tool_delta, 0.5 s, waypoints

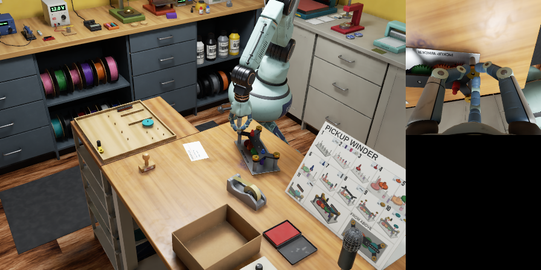R 163 942 1435, 0 100 3, 18 -3 98, 15, tips 0 -14 146, 14 3 145, -11 13 145. Base. Camera 1824, 0 56 83, 100 -1 0

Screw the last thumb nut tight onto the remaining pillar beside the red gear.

R498500499500500501499t501520488i469503484m516467480 B500500500
